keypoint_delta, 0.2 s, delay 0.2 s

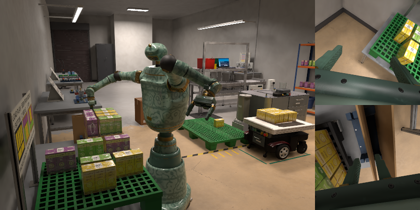R -611 545 2112, 0 100 -1, -38 1 93, 34. L 209 324 1192, -51 66 -56, -74 0 67, 110. Base. Camera 838, 0 22 98, 100 0 0

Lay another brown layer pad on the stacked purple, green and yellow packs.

R499527502497501500497501500 L500500500 B500500500
